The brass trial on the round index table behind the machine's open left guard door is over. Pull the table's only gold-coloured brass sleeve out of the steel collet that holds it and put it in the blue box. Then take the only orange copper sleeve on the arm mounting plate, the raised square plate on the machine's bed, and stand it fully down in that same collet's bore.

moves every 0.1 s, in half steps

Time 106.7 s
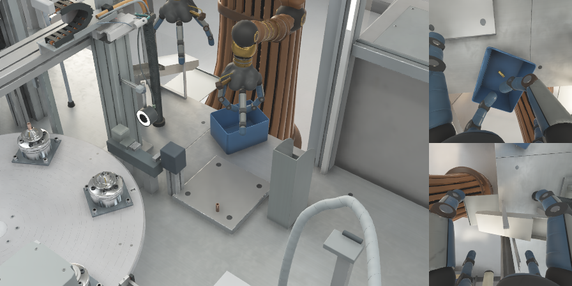C542 R470762670500600500400500493195t500390679i609500679m500609679r391500679e554705730 L521789608495600493400495496015t500507664i637500665m500473669r364500665e571753700

Lt500483487i486500509m500487506r514500509
Lt500485489i486500508m500487505r514500508
Lt500486488i486500508m500486504r514500507
Lt500486488i485500507m500486504r515500507
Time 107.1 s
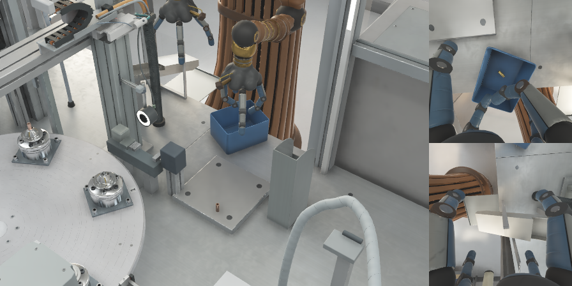C542 R470762670500600500400500493195t500390679i609500679m500609679r391500679e554705730 L521789608495600493400495496009t500486648i621500674m500457676r380500674e571753700

Lt500487487i485500506m500486503r515500506
Lt500488486i485500506m500486502r515500505
Lt500491489i485500505m500485502r515500505
Li485500504m500485501r515500504
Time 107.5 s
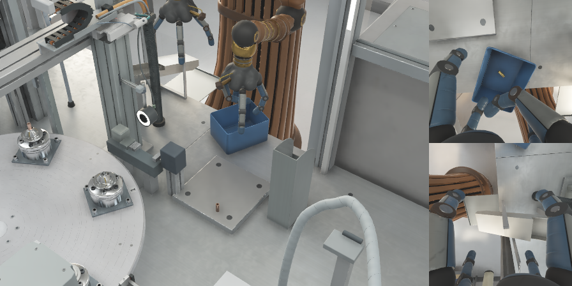C542 R470762670500600500400500493195t500390679i609500679m500609679r391500679e554705730 L521789608495600493400495496011t500470631i603500682m500440679r398500681e571753700

L499496502i484500504m500485501r515500503
L499486496498504499500i484500503m500485500r516500503
L496476485498510499500i484500502m500485500r516500502
L490476457496518499500i484500502m500487499r516500501
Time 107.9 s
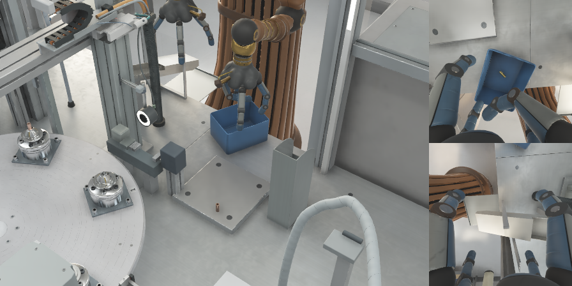C542 R470762670500600500400500493195t500390679i609500679m500609679r391500679e554705730 L520786606495600492400495499027t500468628i583500686m500421680r417500685e569753698

L485480430491528498500t500500501i484500501m500490500r516500501
L481486410488538495500t500500502i484500500m500492500r516500500
L479490404486546494500t500500501i484500500m500494500r515500499
L479492404481552493500t500501497i484500499m500494500r515500499
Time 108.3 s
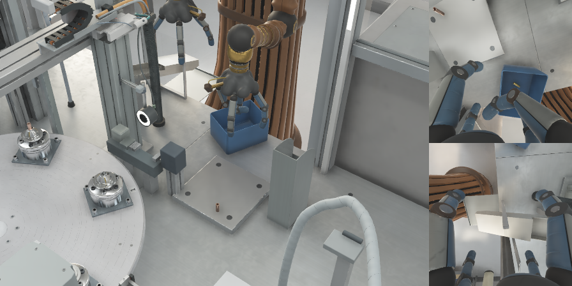C542 R470762670500600500400500493195t500390679i609500679m500609679r391500679e554705730 L516783587495599486404499527038t500468630i564500687m500410680r437500685e561751685

L480494406481556491500t500501498i485500498m500495500r513500499
L482496412480560489500t500500498i485500498m500495500r511500500
L483496416478560487500i486500498m500495500r511500499
L483498417477560486500t500500501i488500498m500496500r511500499
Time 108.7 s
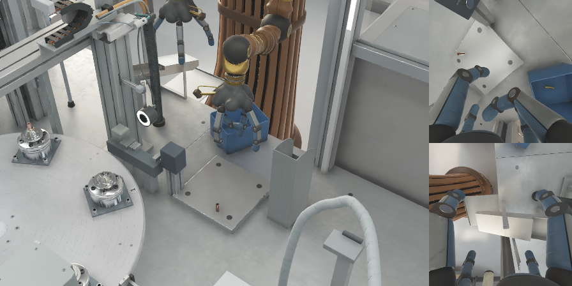C542 R470762670500600500400500493195t500390679i609500679m500609679r391500679e554705731 L512783566494597475425512565045t500469627i546500685m500404680r451500685e554749674

L483500417477560484500i488500498m500496500r511500499
L481500416478558481500t500500502i489500498m500496500r510500499
L480500414478558481500t500500502i489500498m500496500r511500498
L481502410478556479500t500500502i489500497m500495500r511500498
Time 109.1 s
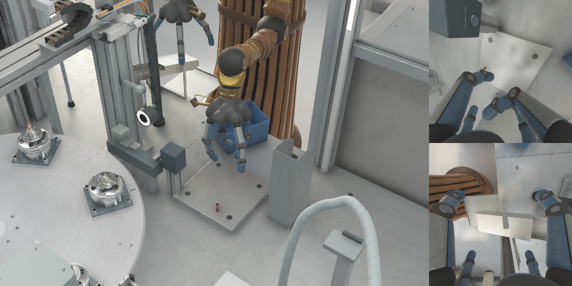C542 R470762670500600500400500493195t500390679i609500679m500609679r391500679e554705731 L508783546493593464463531587050t500468629i532500682m500398680r464500683e550746665

L481508408478552479500i489500497m500495499r511500497
L480514406480546481500i491500497m500495499r511500497
L480524412483540482500m500495499r509500497
L487546439486532485500
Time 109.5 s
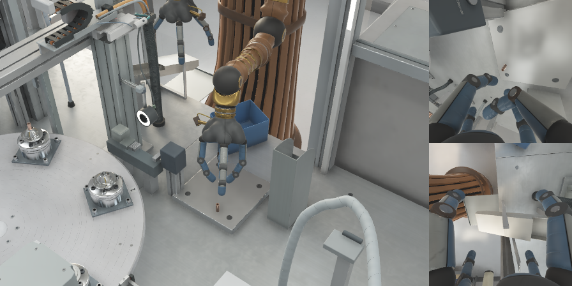C542 R470762670500600500400500493195t500390679i609500679m500609679r391500679e554705731 L504787525493589455501545589057t500468631i521500679m500392679r477500680e547741653

L494564471489524489500
L498556494492514494500
L499534504
L500516506
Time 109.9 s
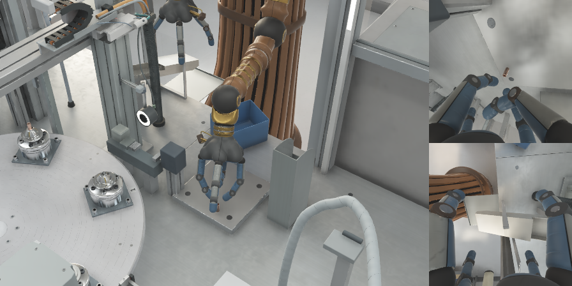C542 R470762670500600500400500493195t500390679i609500679m500609679r391500679e554705731 L503798520492587452514549586059t500469631i520500679m500390679r479500679e547740652

L499506504498500501500
hold
L499500502
hold
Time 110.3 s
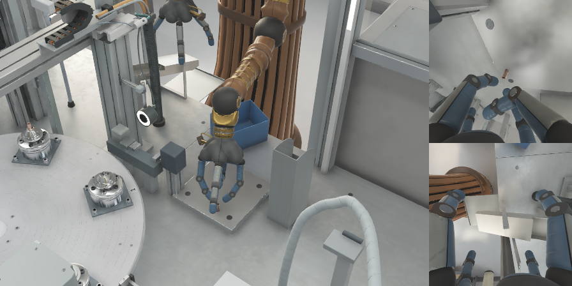C542 R470762670500600500400500493195t500390679i609500679m500609679r391500679e554705731 L503799520492587451514550586059t500469631i520500679m500390679r479500679e548740652

hold
hold
hold
L499506502
L497516503
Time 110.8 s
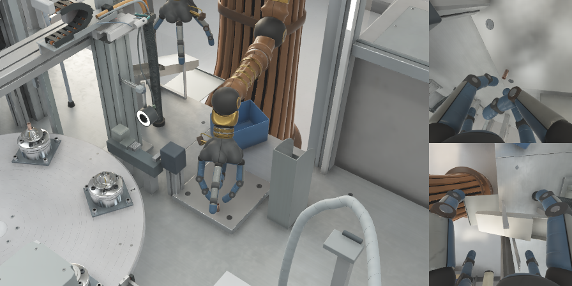C542 R470762670500600500400500493195t500390679i609500679m500609679r391500679e554705731 L503800520492587451514550586059t500468631i520500679m500390679r479500679e547740652

L497524503
L499526502t500500502
L501524502t500500501
L501518504t500500499
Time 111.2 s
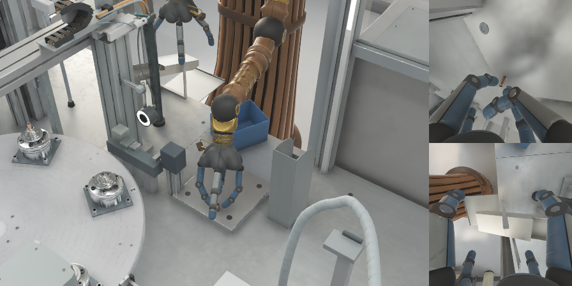C542 R470762670500600500400500493195t500390679i609500679m500609679r391500679e554705731 L503806520492587451514550586059t500469632i520500679m500390679r479500679e547740652

Lt500500499
L499500504
hold
hold
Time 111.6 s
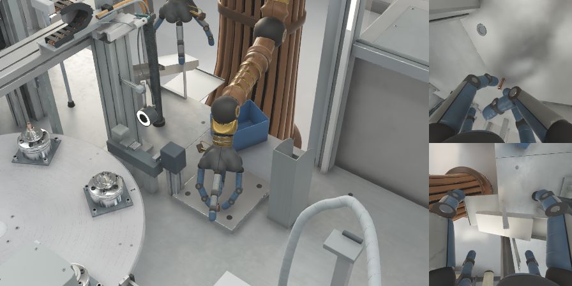C542 R470762670500600500400500493195t500390679i609500679m500609679r391500679e554705731 L503807521492587451514550586059t500469631i520500679m500390679r479500679e547740652

Li497500500r503500500
hold
Li497500500r503500500
Li497500500r503500500
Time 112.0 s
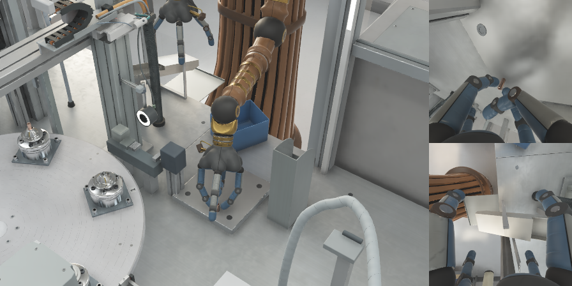C542 R470762670500600500400500493195t500390679i609500679m500609679r391500679e554705731 L503807521492587451514550586059t500468631i517500679m500390679r482500679e547740652

Li497500500r503500500
Li497500500r503500500
Lt500500502i497500500r503500500
Lt500500501i497500500r503500500
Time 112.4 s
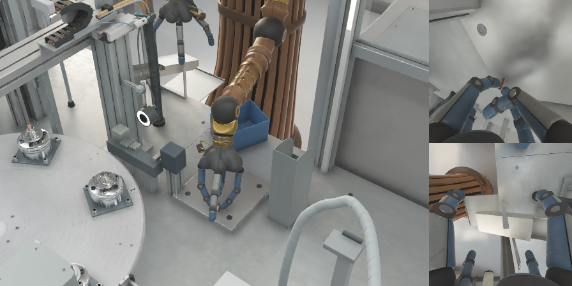C542 R470762670500600500400500493195t500390679i609500679m500609679r391500679e554705731 L503807521492587451514550586059t500469632i514500679m500390679r485500679e547740652

Lt500500499
Li496500499r504499499
L501498502i495500498r505499498
Li494500497r506499498
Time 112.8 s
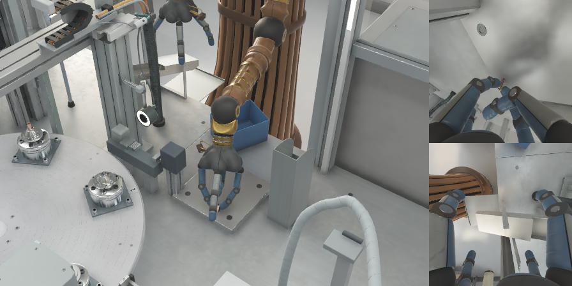C542 R470762670500600500400500493195t500390679i609500679m500609679r391500679e554705731 L503807521492587451514550586059t500468631i513500680m500390679r486500680e547740652

L501496502t500500501i494500497r506499497
L499490502r506500497
L499484502
L499474502
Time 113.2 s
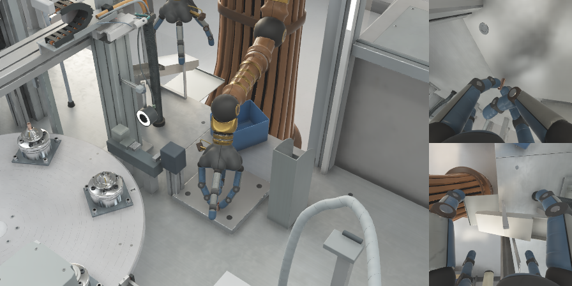C542 R470762670500600500400500493195t500390679i609500679m500609679r391500679e554705731 L503805520492587451514550586059t500468632i513500680m500390679r487499680e547740652

L501470504
L501472502
L501482502
L498488501
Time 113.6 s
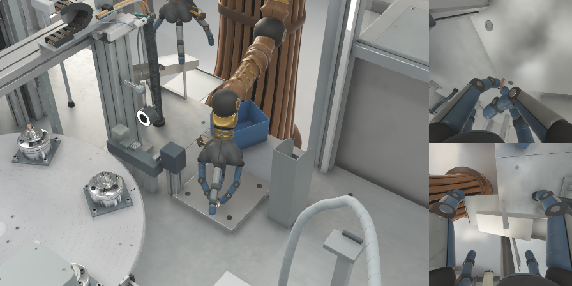C542 R470762670500600500400500493195t500390679i609500679m500609679r391500679e554705731 L503801520492587451514550586059t500469632i513500680m500390679r487499680e547740652

L499494502
hold
L501496504
hold
